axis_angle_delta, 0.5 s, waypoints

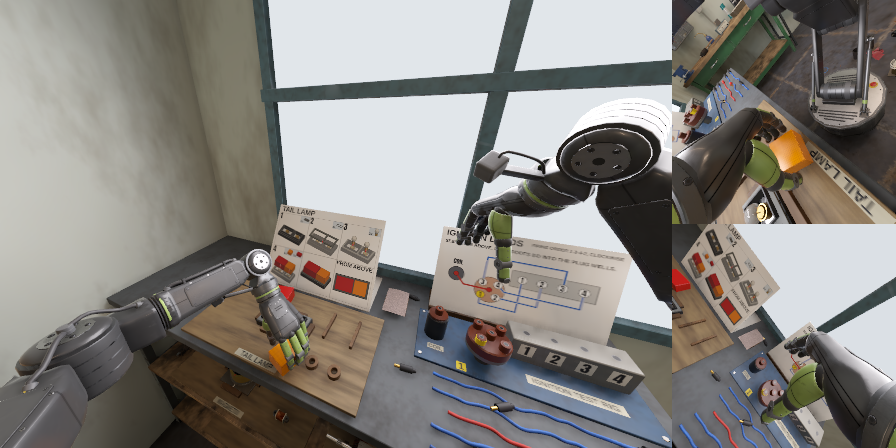R 455 -262 344, 0 0 -100, 100 0 0, 96, tips 15 -12 123, 21 106 124, 4 106 125, -13 107 122, -28 104 102. L 491 126 50, 0 0 -100, 70 71 0, 69, tips 15 -5 124, 21 -89 125, 4 -89 125, -13 -90 122, -28 -91 108. Base. Camera 116 -2 557, 91 -1 -41, -1 -100 0

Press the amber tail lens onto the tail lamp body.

right position: 0.0 0.0 0.0; rotation: -0.33 -0.94 -0.07 0.1
left position: 0.0 0.0 -0.5; gripper: 5.8; thumb: 0.0 -0.7 0.0; index: 0.0 0.6 0.0; middle: 0.0 0.5 0.0; ring: 0.0 0.5 0.0; little: 0.0 0.6 0.1
base: 0.0 0.0 0.0
